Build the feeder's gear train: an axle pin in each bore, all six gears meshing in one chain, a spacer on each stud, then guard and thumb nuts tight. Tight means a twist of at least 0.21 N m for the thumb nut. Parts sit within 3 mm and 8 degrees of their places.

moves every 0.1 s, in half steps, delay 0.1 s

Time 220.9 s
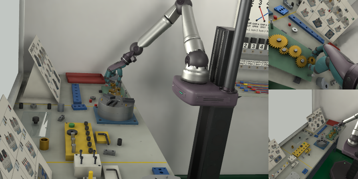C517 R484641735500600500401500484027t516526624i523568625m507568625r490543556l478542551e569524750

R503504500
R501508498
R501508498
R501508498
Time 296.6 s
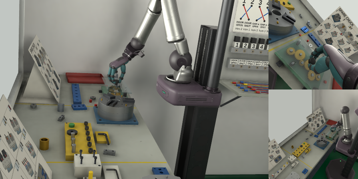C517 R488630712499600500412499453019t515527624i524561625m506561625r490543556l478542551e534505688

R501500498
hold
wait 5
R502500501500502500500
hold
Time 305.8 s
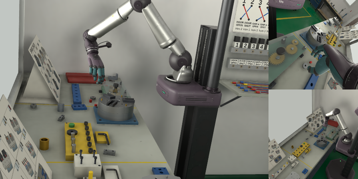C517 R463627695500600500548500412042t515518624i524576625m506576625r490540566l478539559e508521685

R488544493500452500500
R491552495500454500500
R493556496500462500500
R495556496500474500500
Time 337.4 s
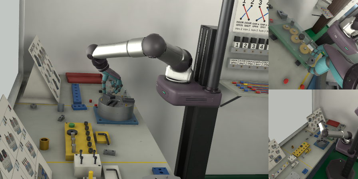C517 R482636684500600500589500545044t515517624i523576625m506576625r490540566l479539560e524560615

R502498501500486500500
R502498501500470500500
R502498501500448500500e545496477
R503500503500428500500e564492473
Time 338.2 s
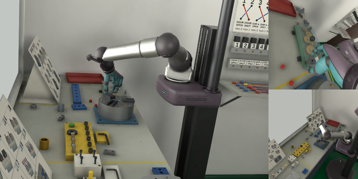C517 R482636684500600499539500592044t515517624i523576625m506576625r490540566l479539560e542554609

R503498503502370501500
R503498503502370501500
R503498503502370501500
R505500504502372501500
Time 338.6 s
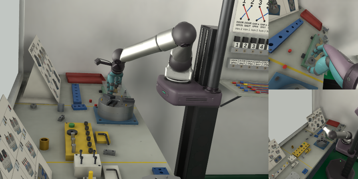C517 R482636684501600499477501597044t515517624i523576625m506576625r490540566l479539560e553544612

R505500504502376501500
R503500505502384501500
R500498503500392503500e443372707
R499496502499402504500e449406694
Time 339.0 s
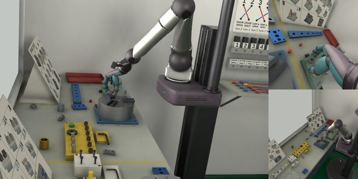C517 R483637685502600501421501561044t515517624i523576625m506576625r490540566l479539560e551518634

R497494497496410505500e459438666
R498492496497414503500e469460635
R500494497496416502500e470474615
R501496498497416500500e469486597
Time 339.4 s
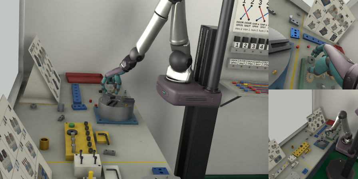C517 R482636685500600501400500508044t515517624i523576625m506576625r490540566l479539560e542505666

R502498501497412500500e465496580
R500498503497406500500e457504561
R502500504498398499500e449512543
R503500503498388499500e436522530
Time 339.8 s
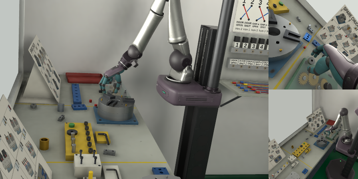C517 R482636684499600501409499458044t515517624i523576625m506576625r490540566l479539560e536505677

R505502504500380497500
R503502505500374497500
R503502505500372497500
R502500507500372497500
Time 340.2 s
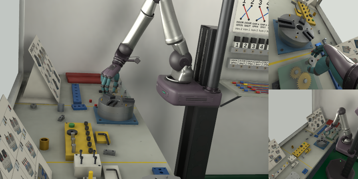C517 R482636684499600500449500414044t515517624i523576625m506576625r490540566l479539560e528508680

R501500506500370497500
R501500506501370498500
R500502503501370498500
R500502500501372498500
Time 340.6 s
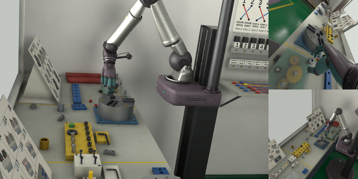C517 R482636684499600500519500402044t515517624i523576625m506576625r490540566l479539560e518514679

R500500500501372498500
R500500500501372498500
R500500500500370500500e485524446
R500500500501370498500e496528411
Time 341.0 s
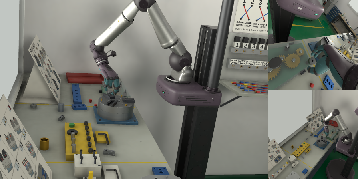C517 R482636684499600500584500446044t515517624i523576625m506576625r490540566l479539560e511520673

R500500500501372498500e510534378
R501500498501384498500e524534367
R501498498500398500500e535532376
R501498498500418500500e536526400
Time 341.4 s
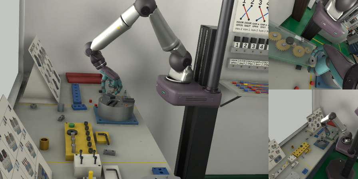C517 R482636684500600500599500510044t515517624i523576625m506576625r490540566l479539560e514524654

R502498501500438500500e532520423
R502500501501462498500e521518447
Re512516463
hold
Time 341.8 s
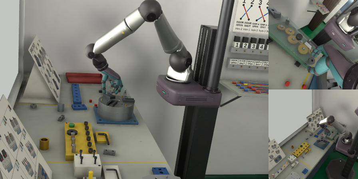C517 R482636684501600500593499536044t515517624i523576625m506576625r490540566l479539560e518527645

hold
hold
hold
Rt500505500i500496501m501496500
hold
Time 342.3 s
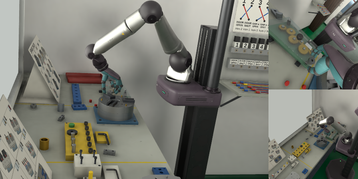C517 R482636684501600500593499537044t515517624i523576625m506576625r490540566l479539560e518528643

Rt500501500i500499500m500499500
Rt500506499i500498499m500498499
Rt500504500i500494500m500495500
Ri500496500m500496500
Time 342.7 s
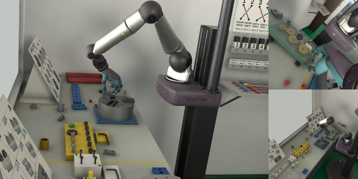C517 R482636684501600500593499537035t515522624i523572625m506572625r490540566l479539560e518528643

Rt500503500i500496500m500496500
Rt500504500i500495500m500496500
Rt500504500m500496500
Rt500504500i500496500m500496500
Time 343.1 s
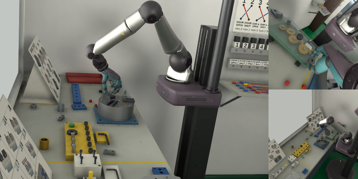C517 R482636684501600500593499537024t515526624i524566626m506566625r490540566l479539560e518528643

Rt500499500i500501500m500496500
Rm500498501
Rt500508498i499495499m500498499r500500499l500500499
Rt501516496i499491498m499494497r500500497l500500497
R500500503499506502500t501513497i499492498m500496497l501500497e498506493
R500500503499514502500t501513497m500495498r500500497e495512491
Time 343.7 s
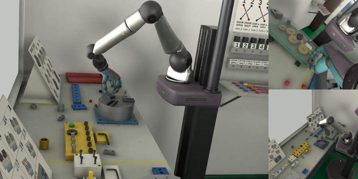C517 R482636684501600500593499537021t515528624i524565626m506564625r490540564l479539558e518528643

R500500503500528500500t501514497i499492498m500495498r500500497l501501497e487514497
R500500503500542500500t502514496
R500500503500558500500t503514496r500500497
R500500503500574500500t503514496i499491498m500494498r500500497l500500498
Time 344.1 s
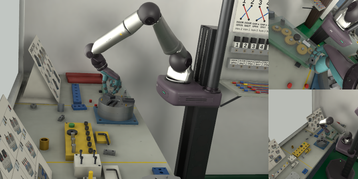C517 R482636684500600500598500522021t514528624i524565626m506564625r490540561l479540555e517530642

R500500503500586500500t504516495i499490497m500493497l500500498
R502500504500592500500t504518495i498489497m500492497r500501497l500500498
R502500504499596502500t504519494l500501498
R501498506499596502500
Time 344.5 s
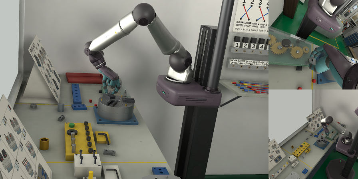C517 R482636684500600500595500469020t514529624i524565626m507564625r490541557l479540552e510532648

R501498506499596502500r499501499
R501500506500596500500
R501500506500598500500t505519494i498489496m499492497r499502499l500501500
R502500507500598500500
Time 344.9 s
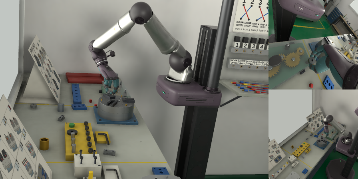C517 R482636684500600500571500429020t514529624i524565626m507564625r490541556l479541551e508531652

R503498505499598502500
R503498505499598502500
R503498505500598500500e515480507
R503498505500598500500e521478499
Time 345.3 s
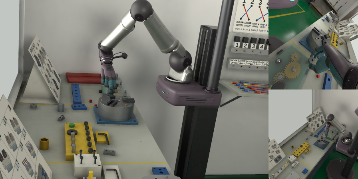C517 R482636684500600500524500403020t514529624i523565625m506564625r490543556l478542551e509528656

R503498505500598500500
R505498504502598501500
R506498505502598501500
R507498504502598501500
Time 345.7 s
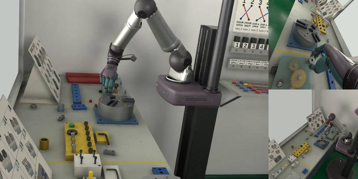C517 R482636684500600500464500407020t515529624i523566625m506564625r490543556l478542551e515524655

R505498504500598500500e554472475
R506498502500596500500e562474469
R506498502500596500500e569476464
R506498502502598501500e579476461
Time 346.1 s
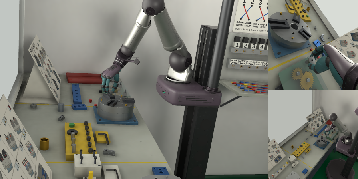C517 R482636685500600500421500439020t515529624i523566625m506563625r490543556l478542551e524519651

R506498502502598501500e587478458
R506498502500598500500e591482456
R504498501500598500500t502518494i499487496m500494498e593488457
R504498501500598500500e590490460
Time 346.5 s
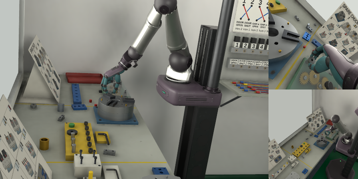C517 R482636684500600500402500482020t516529624i523566625m506563625r490543556l478542551e533517646

R506498499502596501500
R506498499502596501500
R503498500500596500500
R503498500500598500500
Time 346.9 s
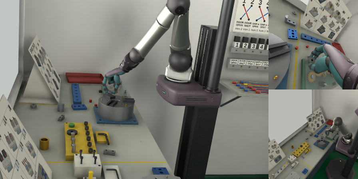C517 R482636684500600500409500542020t514529624i525565625m506563625r490543556l478542551e548515640

R502498501501598498500
R503498500501598498500
R503498500501596498500e481506498
R503498500500596500500
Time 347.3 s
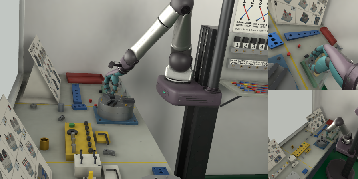C517 R482636684500600500444500583020t514529624i525564625m506563625r490543556l478542551e549515639

R503498500500596500500
R503498500500596500500
R500498500500596497500
R500498500500596497500t504519494i497488496
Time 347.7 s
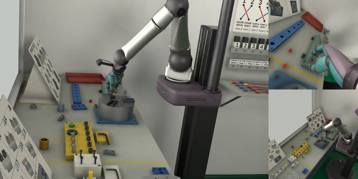C517 R482636684499600501495499600019t514529624i525564625m506563625r490543556l478542551e543519636

R500498500498596499500
R499498502498596499500
R499498502498596499500
R500498503498596499500
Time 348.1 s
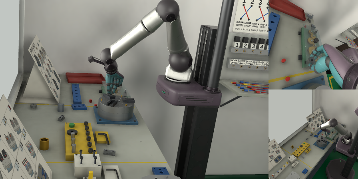C517 R482636684500600500541500591019t515529624i524565625m506563625r490543556l478542551e536524635

R500498503500588500500
R500498503500578500500
R500498503500564500500
R499498504498550499500
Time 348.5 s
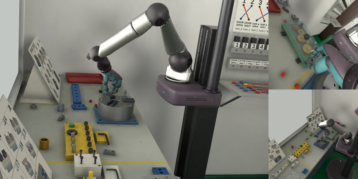C517 R482636683500600501579499562019t515529624i524565625m506563625r490543556l478542551e526529635

R501498506498534499500
hold
R502498504499508502500t502510497i499494498m500497499
Rt501500500i501500500m500499500
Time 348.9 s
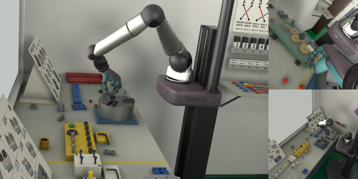C517 R482636684501600500589499546020t514529624i524565625m506563625r490543556l478542551e521531637

Rt500498500i500502500m500502500
Rt501496500i500504500m500504500
R500498503500500500500t501490500i500511500m500513500r500499502l500499501
Rt501489500i500510500m500513500r501497503l500500503
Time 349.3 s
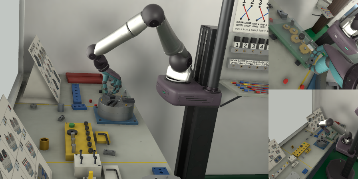C517 R482636684500600500589500545026t514525624i524567625m506566625r490543556l478542551e521531637

Rt500493500m500509500r500498506l500499503
Rt500498500r500499504l501498506
Rr500500503
Rr500500502l500500503
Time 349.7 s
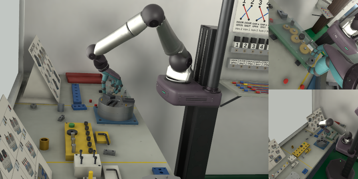C517 R482636684500600500589500545044t515517624i524576625m506577625r490540562l479539557e521531637

Rr500500502l500500502
Rr500500502
Rr500500502
Rm501500500r500500502
Rr500500502
Rl500500501
R502498501500498500500
R502498501500490500500
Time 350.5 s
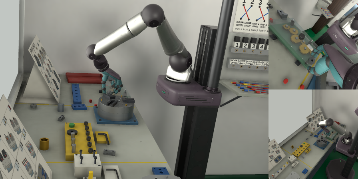C517 R482636684500600500589500545044t515517624i524576625m507577625r490540566l478539559e521531637

R502500501500478500500
R503500503500460500500
R503500503500446500500
R502498501500428500500
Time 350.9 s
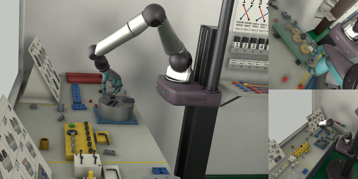C517 R482636684500600500582500557044t515517624i524576625m507577625r490540566l478539560e524530636

R503498503500412500500
R503498503500396500500
R503500503500382500500e579452508
R503500503500376500500
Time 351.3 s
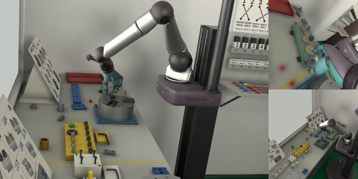C517 R482636684501600500552500585044t515517624i524576625m507577625r490540566l478539560e531526635

R502500501500372500500
R502498501500370500500
R502498501499370502500
R504498501499370502500
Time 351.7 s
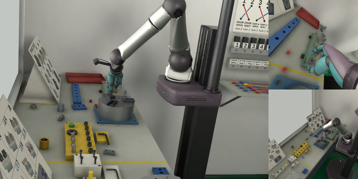C517 R482636684501600500476500597044t515517624i524576625m507577625r490540566l478539560e546516639

R504500501499372502500
R504500501500372500500
R504500501500370500500
R504500501499370502500e449516496
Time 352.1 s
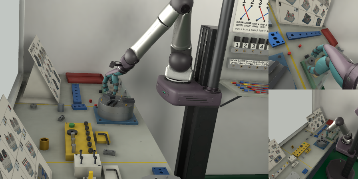C517 R482636684501600500423500564044t515517624i524576625m507577625r490540566l478539560e550514641

R503500503499370502500e419518511
R503498503499372502500e396520528
R503498505497372500500e385518548
R503498505497372500500e383522557
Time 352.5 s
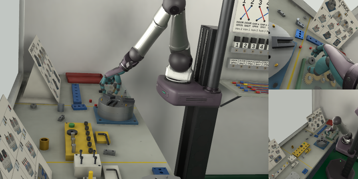C517 R482636684500600501401500488044t515517624i524576625m507577625r490540566l478539560e535517644

R503500505497372500500e388528558
R502498507498370499500e397534552
R502498507498370499500e409538544
R502498507497370497500
